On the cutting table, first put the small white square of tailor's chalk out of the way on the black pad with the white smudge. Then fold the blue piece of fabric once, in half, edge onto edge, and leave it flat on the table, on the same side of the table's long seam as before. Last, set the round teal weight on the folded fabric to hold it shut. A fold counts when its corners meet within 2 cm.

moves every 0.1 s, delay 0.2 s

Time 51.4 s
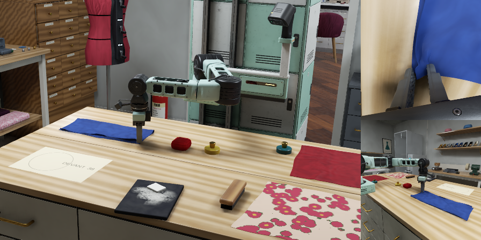C518 R461672718500600500496500600020e546615714

R499503491
R500504496
R500502499499499501500
R500499499
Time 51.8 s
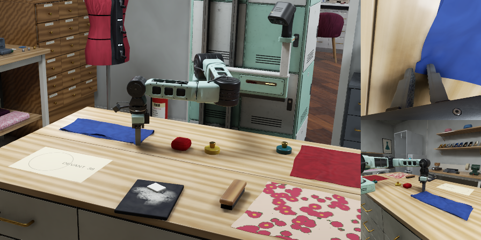C518 R460673714500600500492500600020e545616714

R500491499499496500500
R501483499500494500511e500492499
R502480500500495500500e500493499
R502485500500497500500
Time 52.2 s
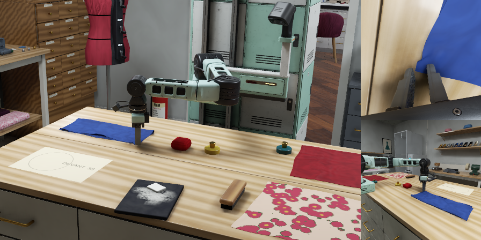C518 R460671713500600499488501599020e545616714

R502491501e501474501
R501497501500499500500e501462502
Re499457504
Re497459506
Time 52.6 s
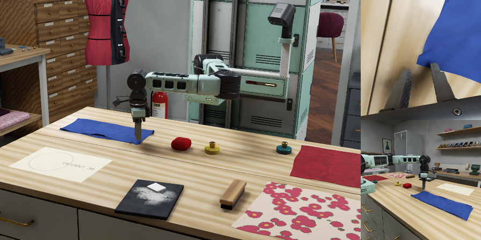C518 R460666713500600500484500599031e545610714

Re496461507
Re494461509
Re492461510
Re490464511
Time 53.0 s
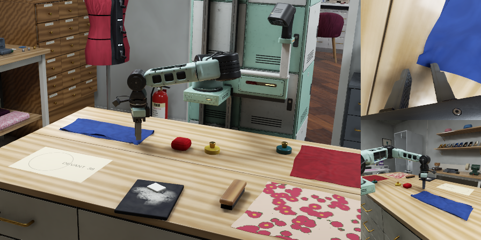C518 R460666713500600500483500599031e544593716

Re489466512
R503495500500498500521e492468513
R508483500500494501500e503471514
R516474499500489501500e515474514
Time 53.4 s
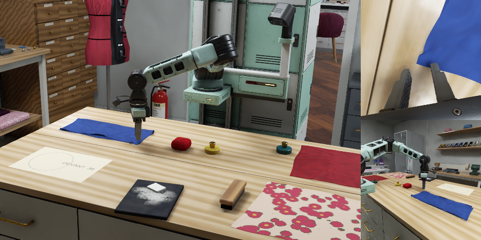C518 R460666713500600500483500599031e540578720

R524472498499484501500e524477514
R530477498499482501500
R534485498499482501500
R537492498500482501500
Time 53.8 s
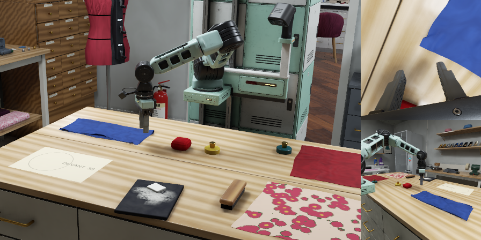C518 R467657712499600499466501594052e544567726

R540496497499481501500
R540498497499481501500
R541499497499481501500
R541499496499482501500e528490519
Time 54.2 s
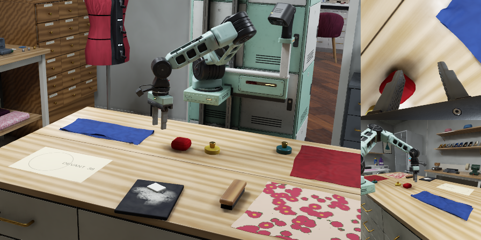C518 R483654711498600497442501581052e556559734

R541499496499482501500e527491520
R541499497499481501500e525490521
R541499497499481501500e523490522
R540499497499481501500e521490522
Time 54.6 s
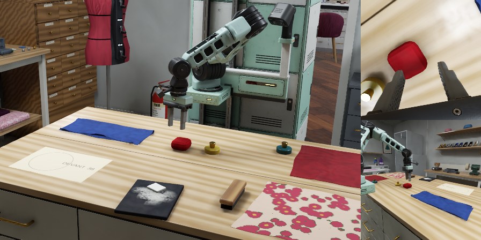C518 R500654710497600495422501563052e568554743

R540500497499482500500e519491522
R541499497499481500500
R541499497499481501500
R540499496499482501500
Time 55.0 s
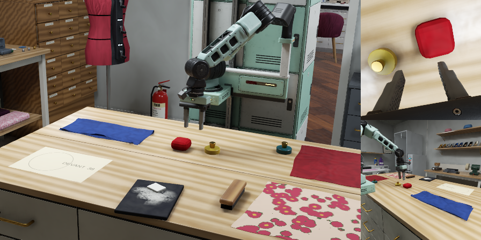C518 R516654709498600493408501540052e577550752

R541500496499482500500
R540500497498481500500
R540499497498481500500
R538499497499482499500
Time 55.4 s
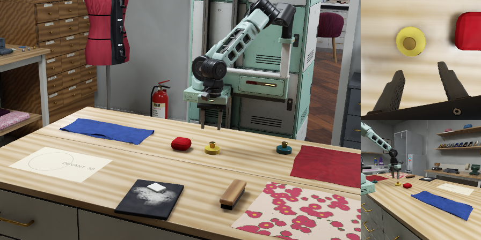C518 R533654708499600491401500514052e583547762

R539499496499482499500e498490515
R539499496498481499500e496489514
R539499497498481499500e500493513
R538499497499481500500e504497511
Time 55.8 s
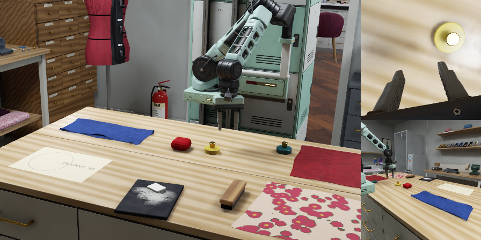C518 R549654707503599489401501487052e585543769

R539499497499482500500e505499509
R539499496499481499500e505499508
R539500497498481499500
R539500497498481499500e498497504
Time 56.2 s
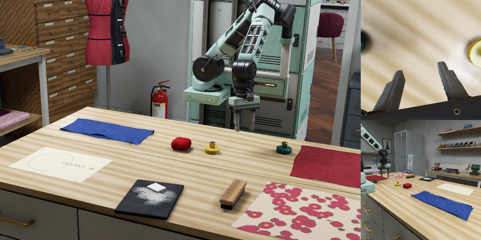C518 R565654706506599489408501461052e586542774

R539499497499482499500e495495502
R538499496499482499500
R540503497499482499500
R540507498499482499500e503504496
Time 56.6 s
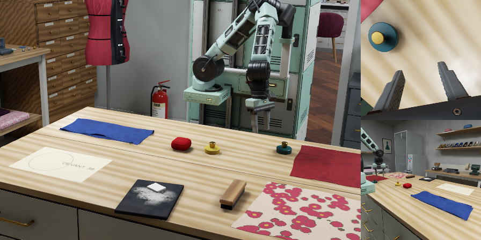C518 R582654705510599489422501437052e586541776

R538510498499484499500e501505492
R533511497499486499500e500505489
R525510498499490499500e499505490
R515507499499495499500e498502493
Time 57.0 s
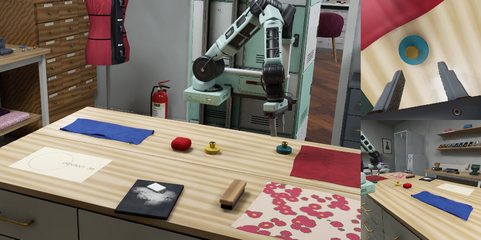C518 R598657704514599491440501420052e587542774

R507503500
R502500500500499500500
hold
R500499501500500500500
